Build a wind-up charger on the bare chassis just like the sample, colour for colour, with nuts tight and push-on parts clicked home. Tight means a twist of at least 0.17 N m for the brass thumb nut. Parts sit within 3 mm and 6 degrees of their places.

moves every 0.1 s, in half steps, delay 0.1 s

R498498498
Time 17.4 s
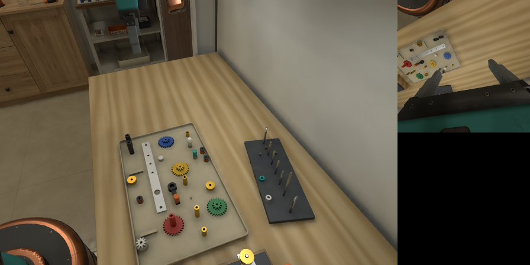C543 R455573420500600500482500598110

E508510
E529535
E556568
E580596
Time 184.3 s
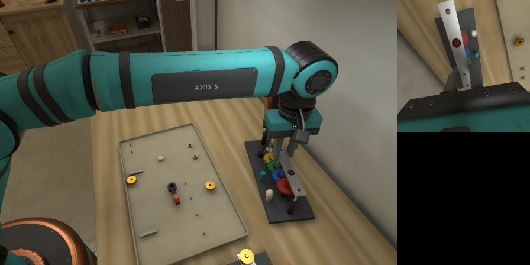C543 R548619355500600500400500491024

R498520500
R498520500
R498516500
hold
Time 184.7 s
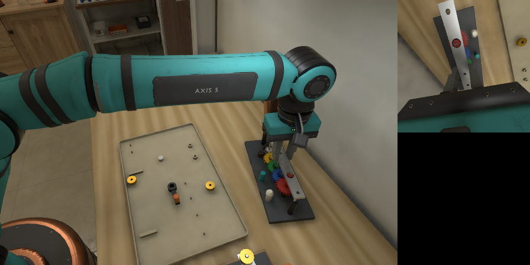C543 R548623355500600500400500491024

hold
hold
hold
R498506498
R500514498
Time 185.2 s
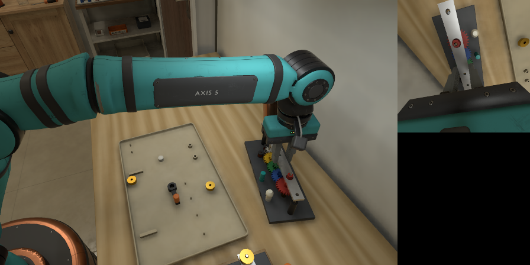C543 R548624355500600500400500491024

hold
hold
R498500500
hold
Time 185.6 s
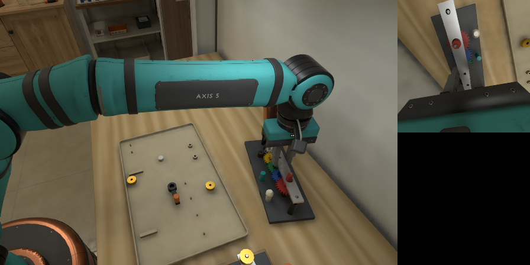C543 R548626354500600500400500491024

hold
R498504500
R498512500
R498518500
R500520500
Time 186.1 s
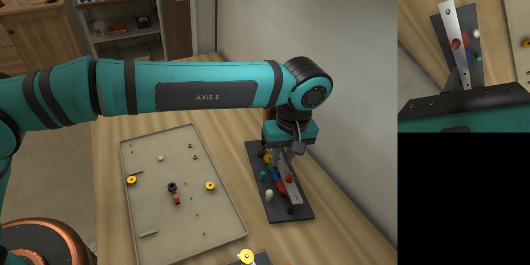C543 R548627354500600500400500491024

R498514498
hold
hold
R498500500
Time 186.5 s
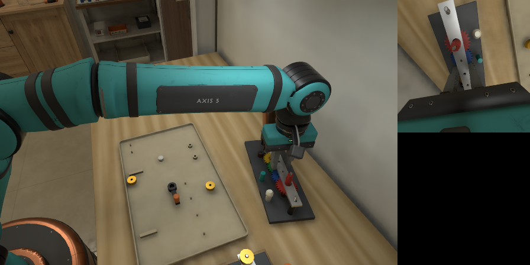C543 R548630354500600500400500491024

hold
hold
R498500500500500502514
R498500500500500500507
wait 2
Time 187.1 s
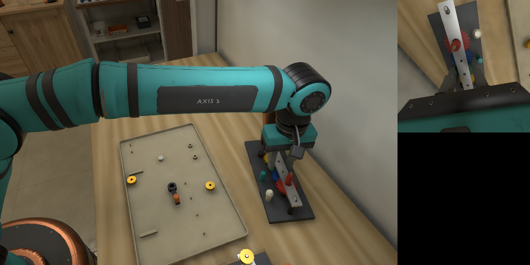C543 R548630354500600499400500491036

hold
hold
R496484498
R490472495
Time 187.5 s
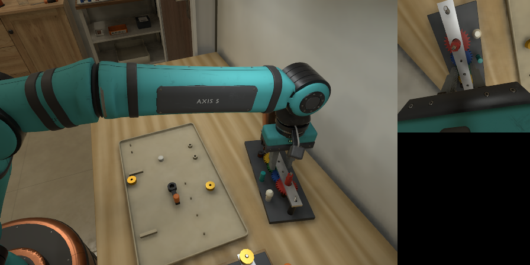C543 R548630354500600499400500491031

R467462493500498500500
R439462490500494500504
R407470489500490500500
R385482486500486500497
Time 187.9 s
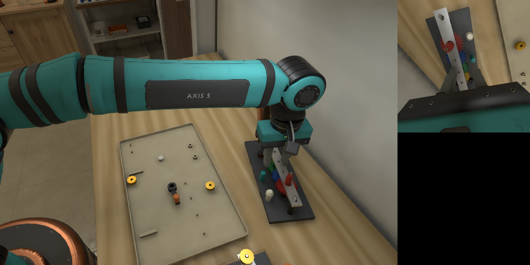C543 R542625353500600499401500489035

R373498485500484500500
R369512484500482500500
R371524485500482502500
R374534487500484502500
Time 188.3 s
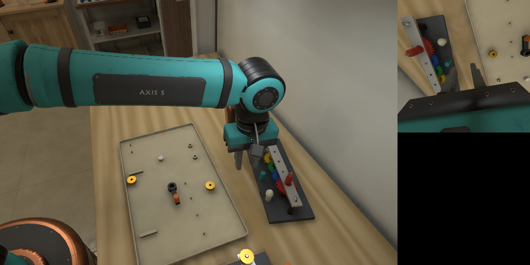C543 R523625351501600499402500480032

R388544488500486502500
R406552490500488500500
R434550491500490500500
R460542493
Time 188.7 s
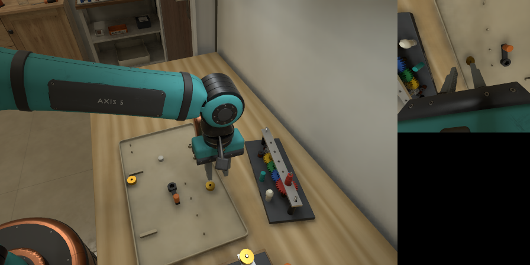C543 R506633349500600499404500473032

R480526496
hold
hold
hold
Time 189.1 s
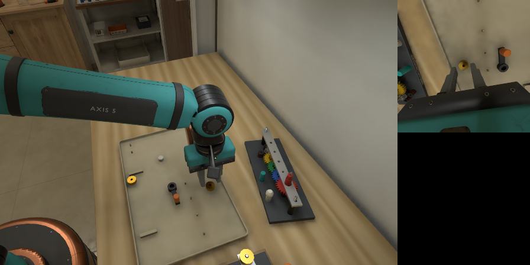C543 R502637349500600499404500471032

hold
R499508498502498501500
R499518498
R499526498
R498526499500498500500
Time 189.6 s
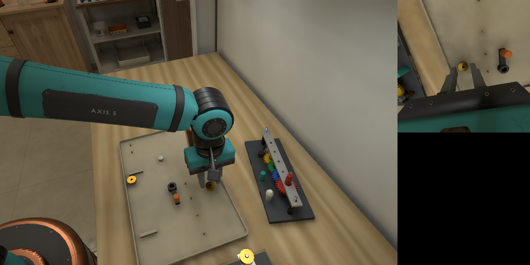C543 R502640349500600500405500470032

R498520499
R499514497
R499508497
hold
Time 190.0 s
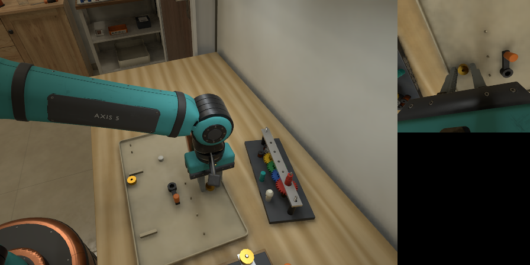C543 R502643348500600500405500469032

hold
R498498499500500500468
hold
hold
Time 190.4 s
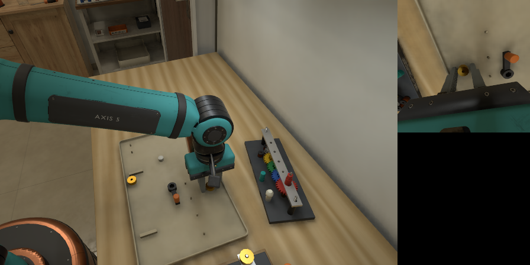C543 R502643348500600500405500469023

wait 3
R500482500
R503464503500498500500
R513438511500494500500
R527422521500488500500
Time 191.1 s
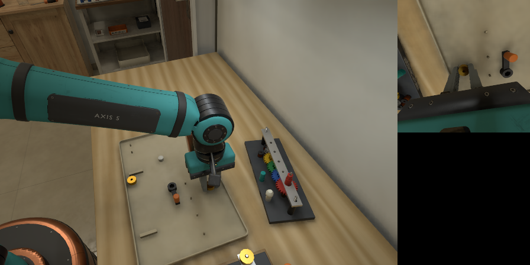C543 R503641348499600500405499469022

R546416540500484500500
R564418559500478500500
R579428573500476500500
R589440582500474500500
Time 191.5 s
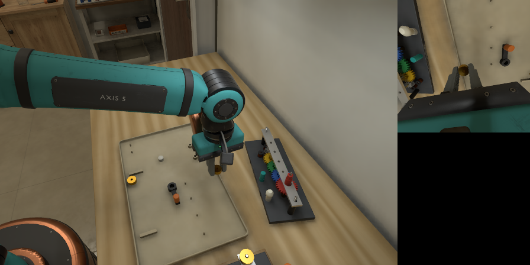C543 R509629354499600500408499462022

R595454587501474498500
R598464587501474498500
R597470589501474498500
R596474589501474498500
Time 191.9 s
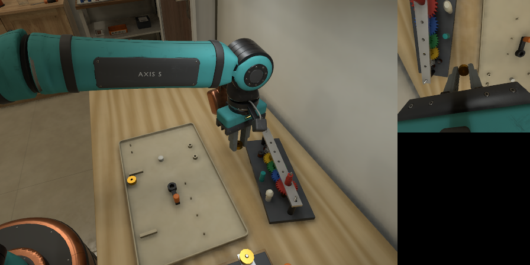C543 R524621367499600499414499449022

R590486586500476500500
R583500577500480500500
R564516558500486500500
R544526537
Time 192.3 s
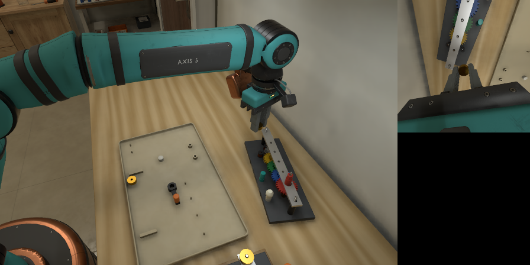C543 R538618381499600499422499438022

R523522519501496498500
hold
hold
hold
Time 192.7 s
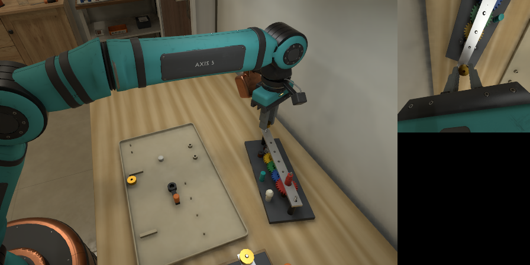C543 R544622386500600499424499435022

hold
R502500501
R503500503
R503502503
R502502501
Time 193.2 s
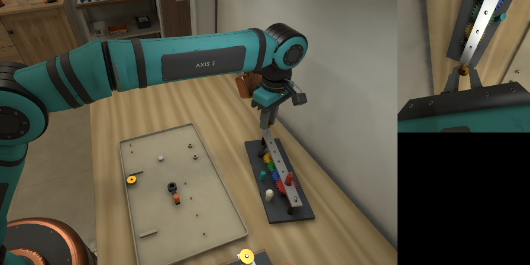C543 R545623386500600500424500435022

R500506500
R498510499
hold
R498510499
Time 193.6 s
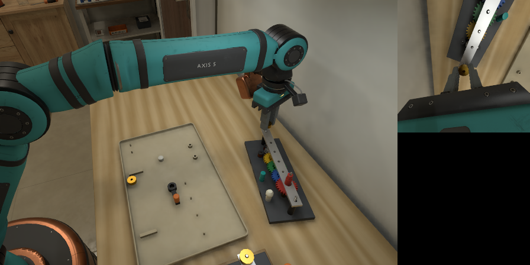C543 R545623386500600500424500435022

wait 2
R498504499
R497498497
hold
R498500496
R498504496
R500508497
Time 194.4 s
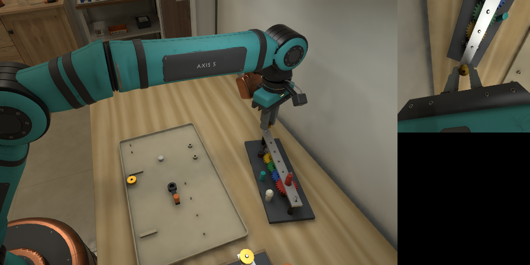C543 R545623386500600500424500435022

R498508499
hold
hold
hold
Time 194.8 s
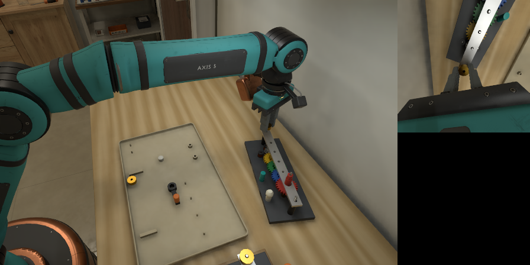C543 R545625386500600499424500435022

R498502499
R497508497
R496512499
R496510499
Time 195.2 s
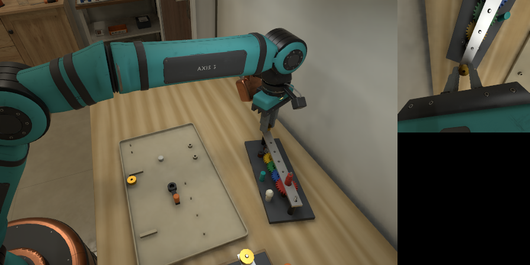C543 R545626386500600500424500435022

hold
hold
hold
R497504500500544500500
R497504500500590500500
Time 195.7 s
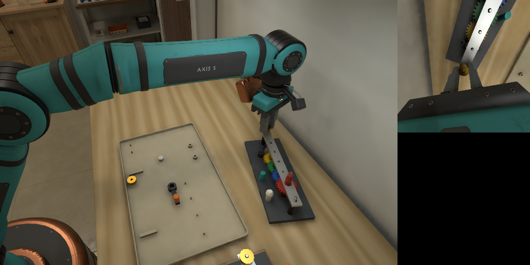C543 R545626386500600500423500436022

R498504499500626500500
R498504499500640500500
R498504499500646500500
R498504500500648500500
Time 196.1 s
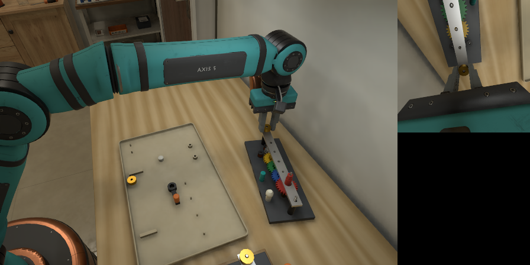C543 R545626386500600500400500495022

R498504500500648500500
R499504502500648500500
R498504501500648500500
R498502501500648500500
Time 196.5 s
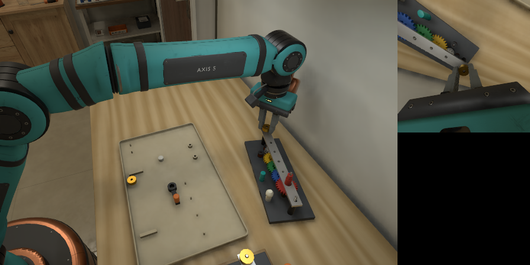C543 R545626386499600500427500569022

R499502502500648500500
R499502502500648500500
R500502500500646500500
R500502500500646500500
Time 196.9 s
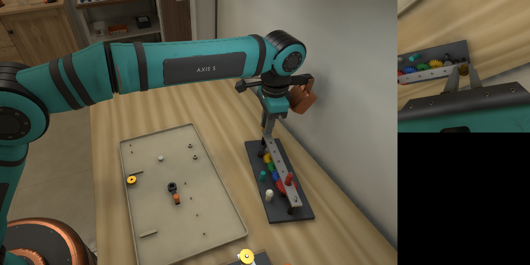C543 R545627386499600500499500600022

R500502500500648500500
R500502500500648500500
R499504498500648500500
R499504498500648500500
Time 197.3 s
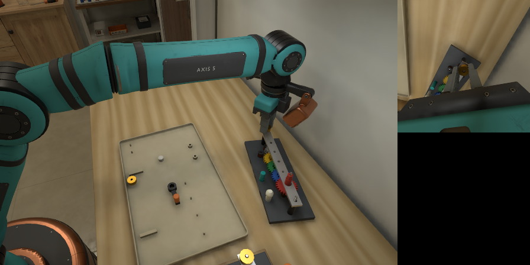C543 R545627386500600501571500570022

R498504499500648500500
R499502497500648500500
R499502498500648500500
R498502498500648500500
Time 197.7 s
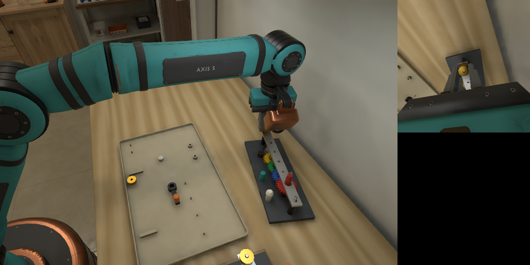C543 R545627386500600500600500497022

R498502498500648500500
R497502497500640500500
R498502497500602500500
R497502497500560500500
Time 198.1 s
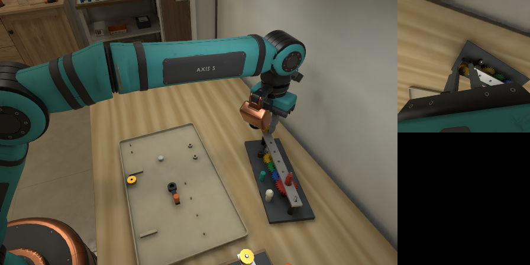C543 R545627386501600500569499427022

hold
hold
hold
hold
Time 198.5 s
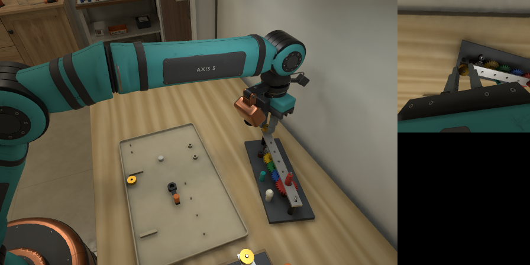C543 R545627386501600500555500416022

R497502498500500500514
R497502498500500500509
hold
hold
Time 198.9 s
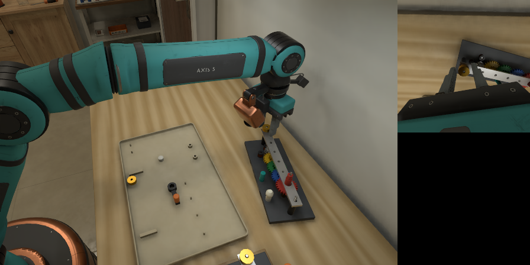C543 R545627386501600500555500416036

hold
hold
R499496497500492500500
R499496497500456500500
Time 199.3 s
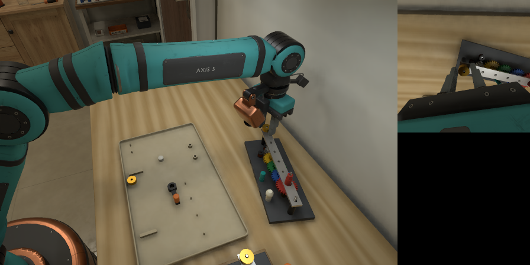C543 R545627386501600500555500416031

R498496496500412500500
R498496499500378500500
R497498500500362500500
R498498501500356500500
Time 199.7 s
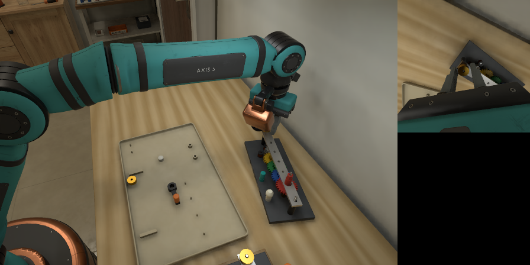C543 R545627386500600500591500458031

R498498501500354500500
R498496499500352500500
R498496498500352500500
R498496500500354500500
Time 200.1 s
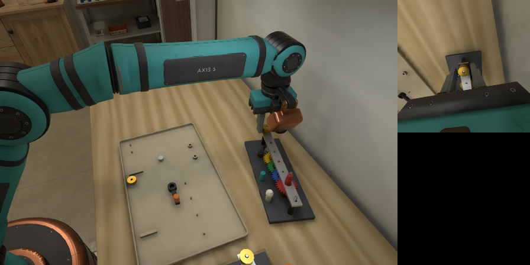C543 R545627386500600500596500527031

R498498499500354500500
R498498499501354498500
R500498497501354499500
R499496498502354499500
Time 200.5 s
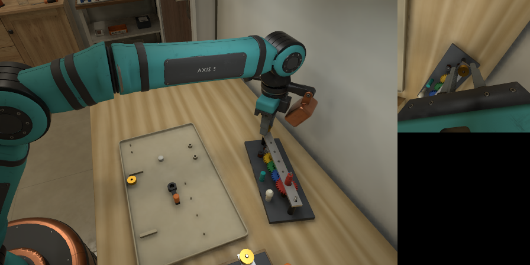C543 R545627386500600500538500593031

R499496498500354500500
R498496498500352500500
R498496498500352500500
R498496500500352500500
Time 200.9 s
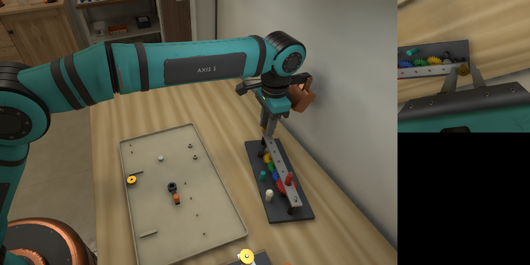C543 R545627386500600500459500591031

R498496499500354500500
R500496500502354501500
R499496499501354501500
R499496498501354502500
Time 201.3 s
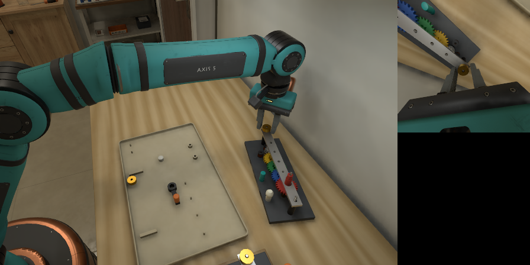C543 R545627386500600500406500533031

R499498498500354500500
R498496498500354500500
R498496498500352500500
R497496497500352500500
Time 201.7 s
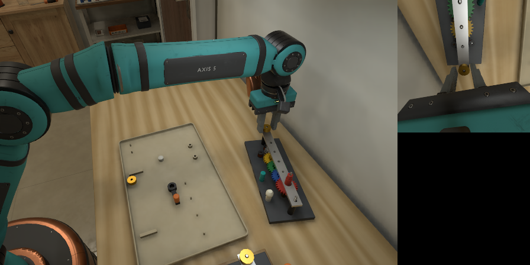C543 R545627386500600499407500464031

R497496496500356500500
R497498498500374500500
R499496498500398500500
R499498498500432500500
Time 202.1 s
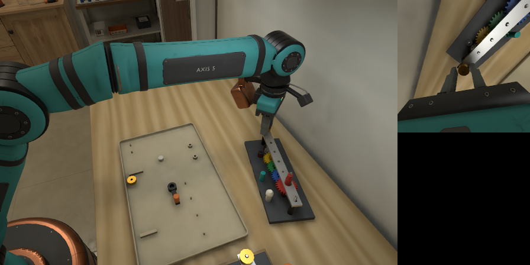C543 R545627386500600500457500410031

R499498498500462500500
R499498498500482500500
hold
hold
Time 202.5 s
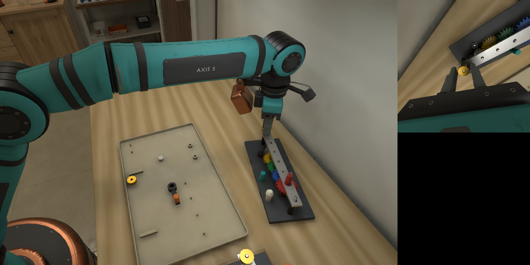C543 R545627386500600500479500402031

R498496498500500500469
hold
hold
hold
